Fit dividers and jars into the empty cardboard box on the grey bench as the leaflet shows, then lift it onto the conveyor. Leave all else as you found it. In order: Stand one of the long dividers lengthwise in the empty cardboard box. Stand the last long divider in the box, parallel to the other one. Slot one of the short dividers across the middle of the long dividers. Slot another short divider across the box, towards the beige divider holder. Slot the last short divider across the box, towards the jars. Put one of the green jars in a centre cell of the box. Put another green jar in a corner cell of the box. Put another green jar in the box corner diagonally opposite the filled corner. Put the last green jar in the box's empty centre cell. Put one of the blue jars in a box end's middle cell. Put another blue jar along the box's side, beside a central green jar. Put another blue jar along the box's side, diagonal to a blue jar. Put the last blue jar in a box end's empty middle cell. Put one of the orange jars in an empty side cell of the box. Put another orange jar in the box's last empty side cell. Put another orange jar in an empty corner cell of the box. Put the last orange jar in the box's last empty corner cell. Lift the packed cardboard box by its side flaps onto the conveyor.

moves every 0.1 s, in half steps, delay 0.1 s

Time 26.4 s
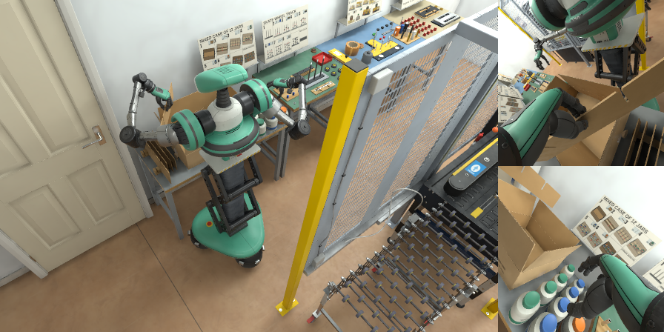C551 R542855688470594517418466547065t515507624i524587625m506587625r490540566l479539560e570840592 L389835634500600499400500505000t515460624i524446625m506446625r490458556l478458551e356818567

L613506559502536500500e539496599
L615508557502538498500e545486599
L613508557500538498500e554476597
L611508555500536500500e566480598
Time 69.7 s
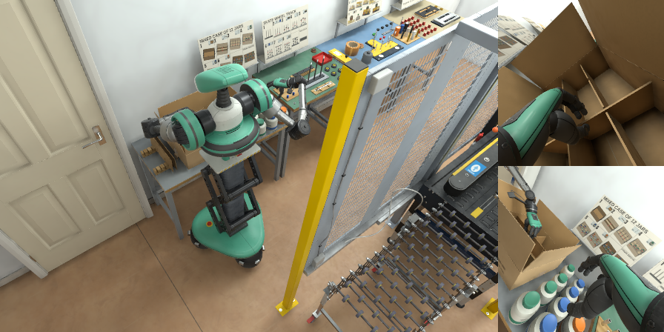C551 R542855688470594517418466547065t515507624i524587625m506587625r490540566l479539560e570840592 L430905669509599504419510442016t515468624i523438625m506438625r490459564l478460558e370827586

L498392500t500495499i500503499m500503499r500501501l501501500e466436497
L498376500t500501500i500501500m499500500r500501501l501500501e468432495
L500370500t500496499i500502499m500502499l500500499e474434495
L494368498t501492498i499504499m500504499r500500497l500500498e476434491
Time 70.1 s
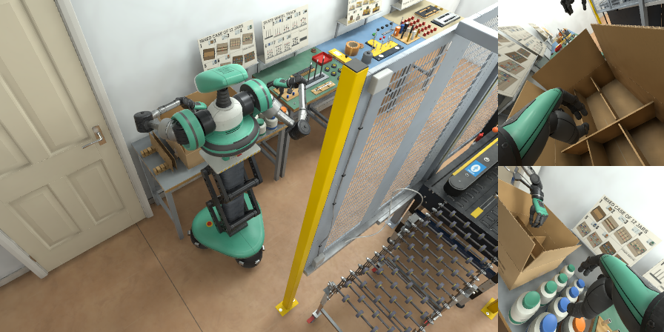C551 R542855688470594517418466547065t515507624i524587625m506587625r490540566l479539560e570840592 L430880669509599505419510442013t515467624i523439625m506439625r490460566l479461559e364814586

L484372492t501488496i499506498m500506498l501500497e476440483
L463386479500500498500t501490497r500500497e469450461
L433410460502500498500t499506502i501497501m500498501r500500503l500500502
L407442446502500496500t499505502i501498501m500498501r500500502l500500502
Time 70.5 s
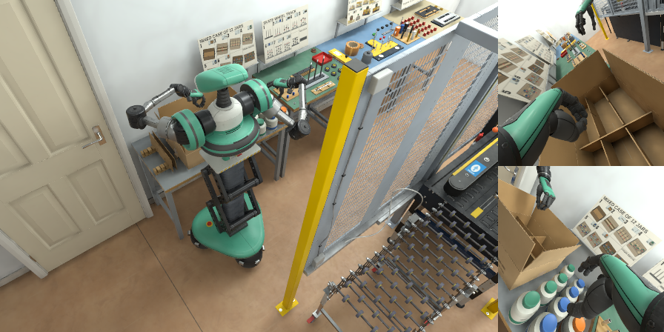C551 R542855688470594517419465547065t515507624i524587625m506587625r490540566l479539560e570840592 L420856664510599506420512442002t516460622i523442624m506443624r490460564l479461558e357803577

L394470437502500496500t499510503i501496502m500496502r500500502
L386492433502502496500r500500501l500500501e473506397
L384500433502502494500e481504399
L386502433502500494500e488502406
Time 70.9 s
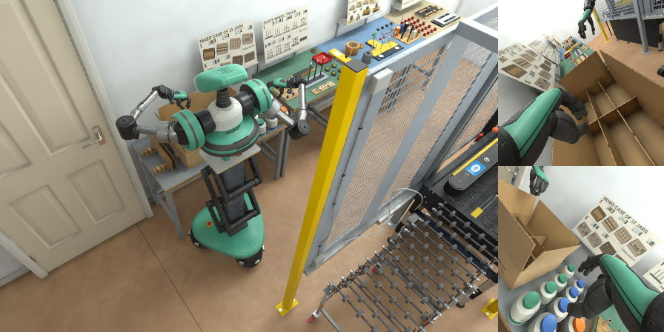C551 R542855688470594517418466547065t515507624i524587625m506587625r490540566l479539560e570840592 L400853652512599509420515442011t515467624i524440626m506440625r490460566l479461559e351803556

L386504433502500496500e494502412
L384502433502500496500
L384502433502500496500
L384508433502500496500
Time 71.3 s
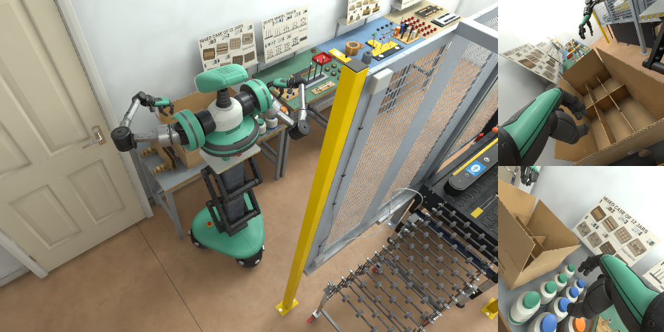C551 R542855688470594517418465547065t515507624i524587625m506587625r490540566l479539560e570841592 L374853636515598511421519442012t515467624i524440626m506440625r490460566l478461559e351804539

L386520435502500496500
L399546443502500496500
L425580458502500496500e504514490
L457610477e502522510
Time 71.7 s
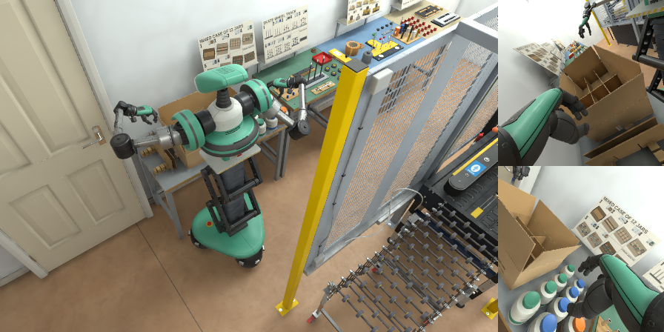C551 R542855688470594517418466547065t515507624i524587625m506587625r490540566l479539560e570840592 L357862626518597513421523443012t515467624i524440626m506440625r490460566l478461559e352806532

L488622496e501534524
L512628508e501542536
L520624515
L520608515
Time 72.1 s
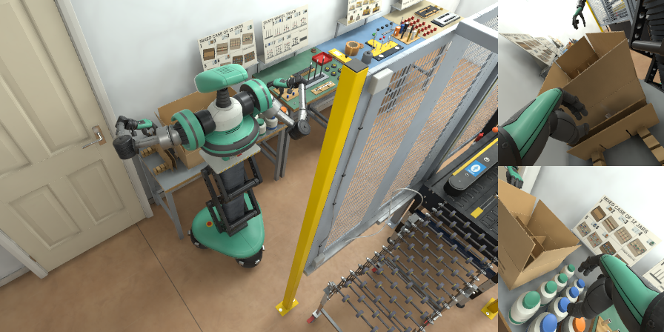C551 R542855688470594517418466547065t515507624i524587625m506587625r490540566l479539560e570840592 L357888627519597513421523443012t515467624i524440626m506440625r490460566l478461559e353814539

L516582510
L510550506
L504522502
hold
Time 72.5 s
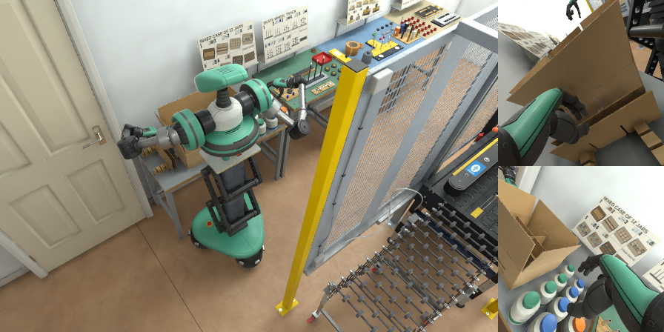C551 R542855688470594517418466547065t515507624i524587625m506587625r490540566l479539560e570840592 L359900628519597513421522443012t515467624i524440626m506440625r490460566l478461559e354820543

hold
hold
L500516500
L500534500
L502544500
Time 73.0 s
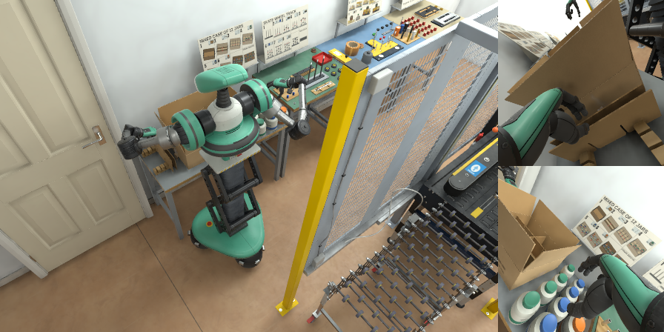C551 R542855688470594517418466547065t515507624i524587625m506587625r490540566l479539560e570840592 L359902628518597513421522443012t515467624i524440626m506440625r490460566l478461559e354821544

L502544502
L498538500e506514516
L496530498e504510514
L494522496
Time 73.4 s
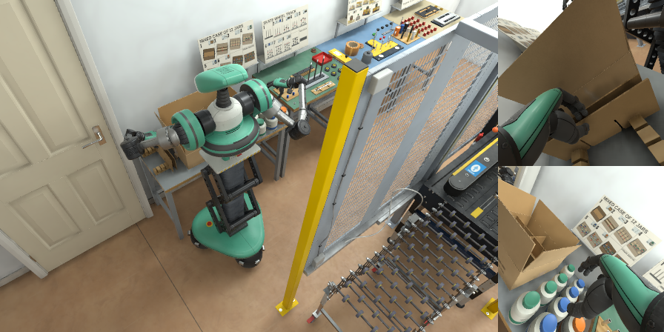C551 R542855688470594517418466547065t515507624i524587625m506587625r490540566l479539560e570840592 L359912628518597513421522443012t515467624i524440626m506440625r490460566l478461559e356825548

L496520496
L496512498
hold
hold
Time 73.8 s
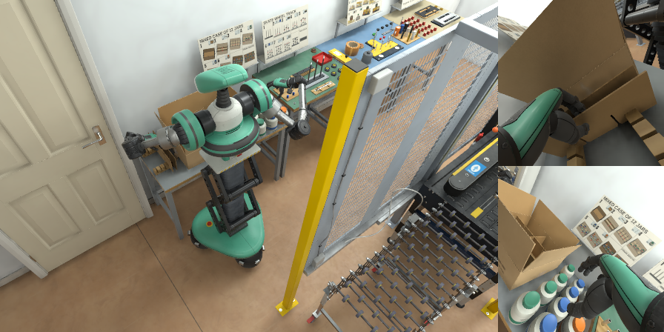C551 R542855688470594517418466547065t515507624i524587625m506587625r490540566l479539560e570840592 L358914628518597513421522443012t515467624i524440626m506440625r490460566l478461559e356827549

Lt500498500i500503499m500502500
Lt500496500i500506499m500504500
Li500505500m500505500
Lt500496500i500504500m500505500
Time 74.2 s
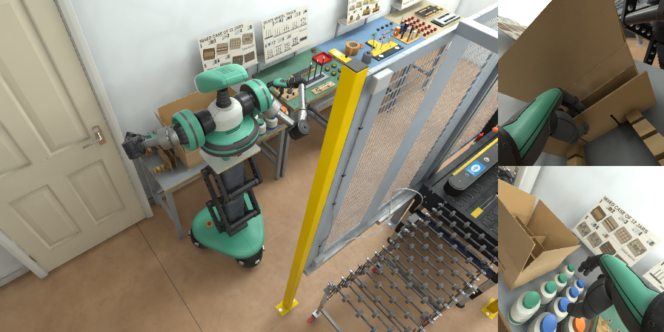C551 R542855688470594517418466547065t515507624i524587625m506587625r490540566l479539560e570840592 L358914628518597513421522443006t515465624i524444625m506443625r490460566l478461559e356827549

Lt500497500i500504500m500505500
Lt500497500i500505500m500505500
Lt500501500i499500500m500501500
Lt501495498i499502498m500502498r500500499
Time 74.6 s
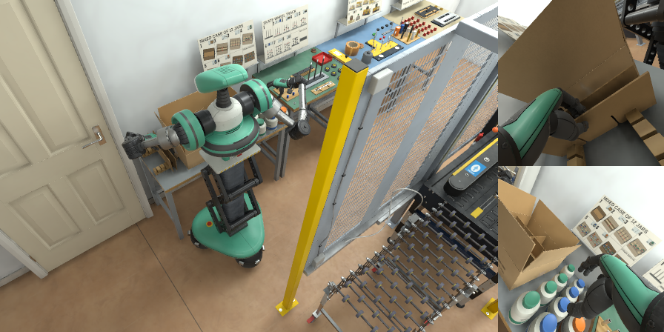C551 R542855688470594517418466547065t515507624i524587625m506587625r490540566l479539560e570840592 L358914628518597513421522443001t515463624i524447626m506447626r490460566l478461559e356827549

Lt501489496i498504497m500504496r500500497l501500498
Lt501486495i499506497m500506496
Lt501488496r500500497l501499497
Lm499507497r500500497
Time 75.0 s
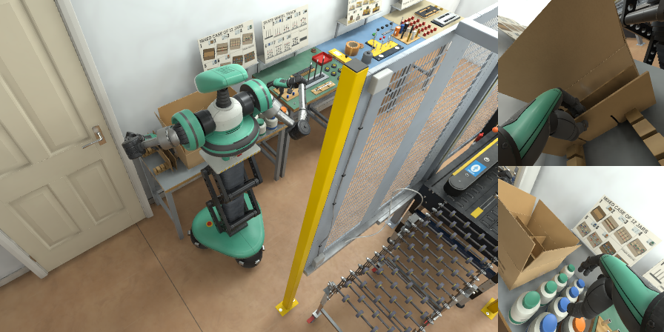C551 R542855688470594517418466547065t515507624i524587625m506587625r490540566l479539560e570840592 L358914628518598513421522443000t515460623i524446625m507446625r490460563l479461557e356827549

Li498506498l501500498
Lr500500497l500500498
Ll500500498
L500498500500500502500
L502488502494500510500r500499497l500499498
L506476504485500520500
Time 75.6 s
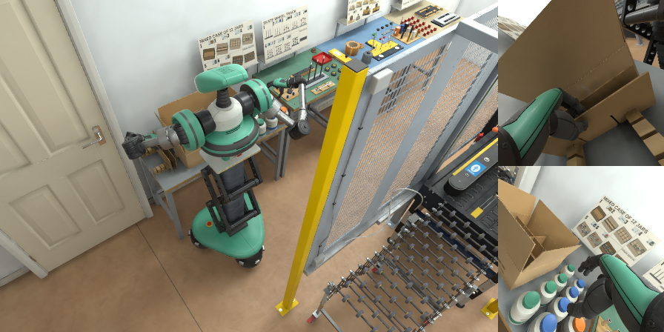C551 R542855688470594517418466547065t515507624i524587625m506587625r490540566l479539560e570840592 L358914628517598512421521443000t515461623i523446625m506446625r490460559l479460554e356825548

L508466504481500524500
L510458504483500524500r500499499l500499498
L504436504490500516500
L502410502e487450478
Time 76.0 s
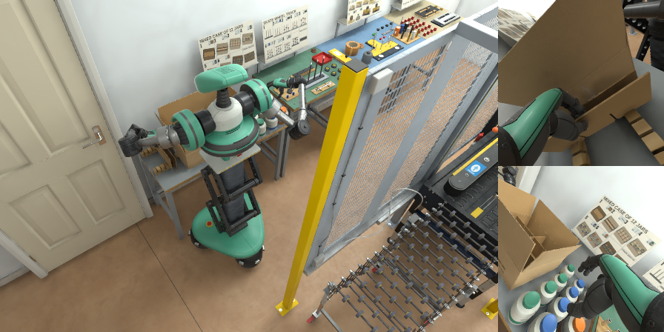C551 R542855688470594517418466547065t515507624i524587625m506587625r490540566l479539560e570840592 L359907628501600501419502441000t515461624i523447625m506447625r490459557l478459551e353817546

L498388500m500506497r499499499e489446470
L498378498
L496372498
L496372496498498500500
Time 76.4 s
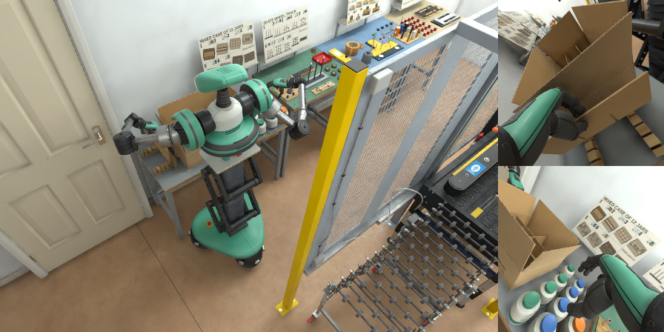C551 R542855688470594517418466547065t515507624i524587625m506587625r490540566l479539560e570840592 L359880628500600501419500441000t515461624i523447625m507447625r490458556l478459551e351807539

L494370498
L494372498498498498500e501464480
L498372500500496498500e500466486
L508374504500496498500e500468492
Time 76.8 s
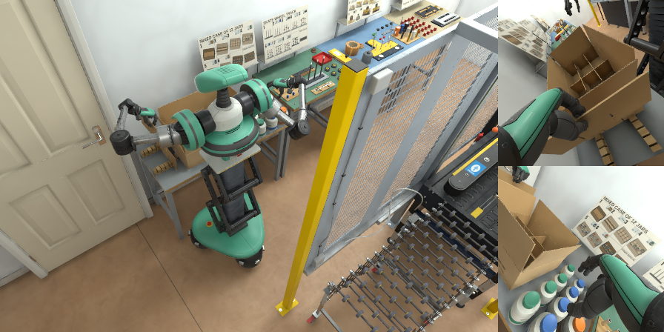C551 R542855688470594517418466547065t515507624i524587625m506587625r490540566l479539560e570840592 L358857628500600500420500440000t515461624i523447625m507447625r490458556l478459551e351799534

L534390517498492500500e498472506
L563408532498486500500
L591446546498482500500
L605478557500482500500
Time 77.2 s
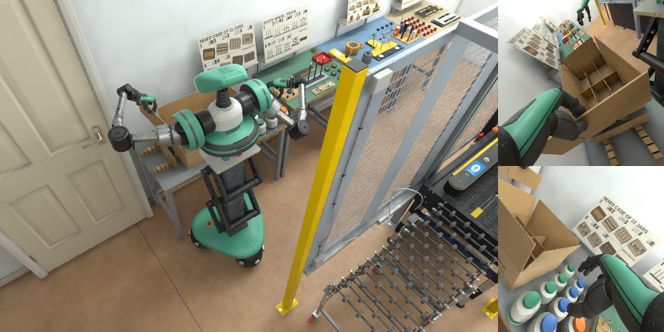C551 R542855688470594518418466547065t515507624i524587625m506587625r490540566l479539560e570840592 L367835632500600500425500433000t515461624i523447625m507447625r490458556l478459551e351795537

L613504559500480500500
L613512559500480498500e497488556
L611516557502480498500
L605516555502482500500
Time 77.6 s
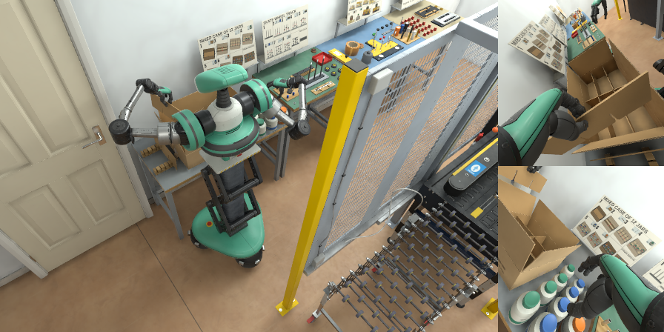C551 R542855688470594517418466547065t515507624i524587625m506587625r490540566l479539560e570841592 L390836644500600499435499424000t515461624i523447625m507447625r490458556l478459551e350792550

L587514544502486500500
L561510532502490500500
L532506517502494500500
hold
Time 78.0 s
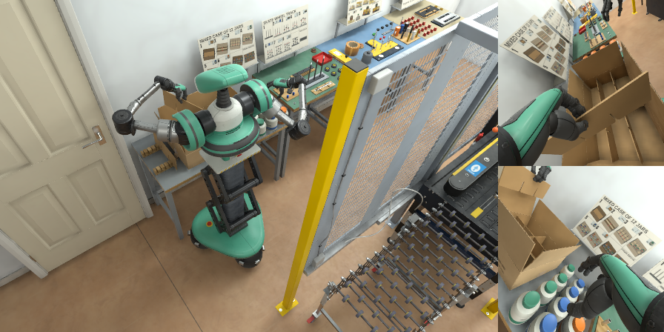C551 R542855688470594517418466547065t515507624i524587625m506587625r490540566l479539560e570841592 L406838653500600500443499418000t515461624i523447625m507447625r490458556l478459551e352791560

hold
hold
hold
hold
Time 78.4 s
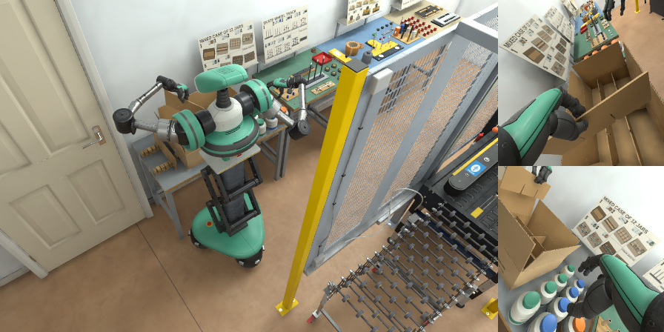C551 R542855688470594517418466547065t515507624i524587625m506587625r490540566l479539560e570841592 L406838653500600500443500418000t515461624i523447625m507447625r490458556l478459551e352791560

hold
L500502500
hold
L500500500
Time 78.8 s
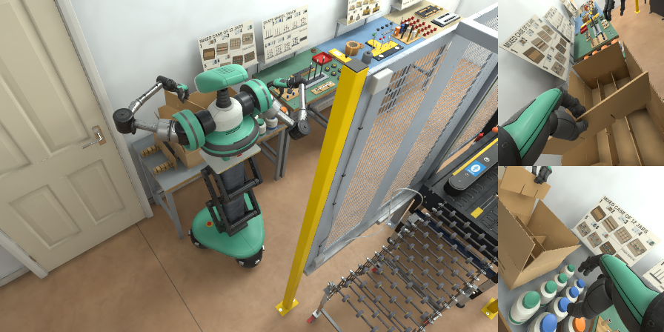C551 R542855688470594517418466547065t515507624i524587625m506587625r490540566l479539560e570841592 L406839653500600500443500418000t515461624i523447625m507447625r490458556l478459551e352792560

Li500505498r500499500
hold
L500514500502498498500
L500542498506498494500e498516490
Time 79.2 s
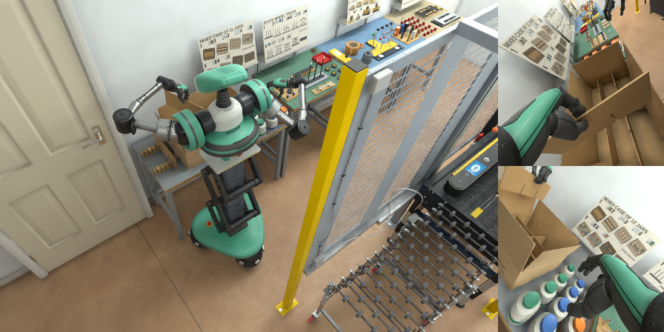C551 R542855688470594517418466547065t515507624i524587625m506587625r490540566l479539560e570841592 L406839653500600500443500418000t515461624i524447625m507447625r490457556l478459551e351792560

L500572498508500492500t500488496i499504499m499506497e496528484
L500590498508504492500e496538486
L500598498506508494500
L500602498504512496500
